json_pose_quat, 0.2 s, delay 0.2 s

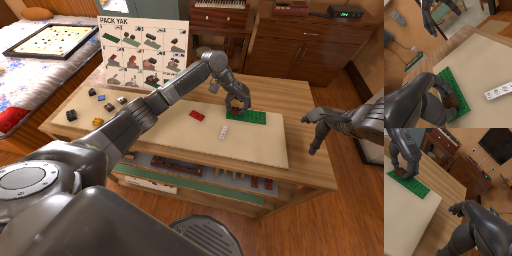R 500 -139 111, 0 0 -100, 97 24 0, 96, tips 15 -12 123, 21 106 124, 4 106 125, -13 107 122, -28 104 102. L 568 105 39, 1 0 -100, -24 97 0, 26, tips 14 -26 124, 24 -67 125, 6 -67 125, -10 -43 55, -22 -42 51. Base. Head 28 50. Camera 96 36 533, 51 30 -81, 47 -88 -4
{"right": {"position": [0.500, -0.139, 0.111], "rotation": [0.001, 0.616, 0.788, 0.001], "gripper": 0.096, "thumb": [0.015, -0.012, 0.123], "index": [0.021, 0.106, 0.124], "middle": [0.004, 0.106, 0.125], "ring": [-0.013, 0.107, 0.122], "little": [-0.028, 0.104, 0.102]}, "left": {"position": [0.568, 0.105, 0.039], "rotation": [0.003, -0.119, 0.993, 0.000], "gripper": 0.026, "thumb": [0.014, -0.026, 0.124], "index": [0.024, -0.067, 0.125], "middle": [0.006, -0.067, 0.125], "ring": [-0.010, -0.043, 0.055], "little": [-0.022, -0.042, 0.051]}, "base": [0.000, 0.000, 0.000], "head": [0.487, 0.871]}

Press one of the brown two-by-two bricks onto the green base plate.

{"right": {"position": [0.501, -0.139, 0.111]}, "left": {"position": [0.567, 0.105, 0.027], "rotation": [0.000, -0.119, 0.993, 0.002], "gripper": 0.011, "thumb": [0.017, -0.054, 0.115], "index": [0.021, -0.053, 0.121], "middle": [0.005, -0.053, 0.120], "ring": [-0.010, -0.043, 0.056], "little": [-0.021, -0.042, 0.051]}}
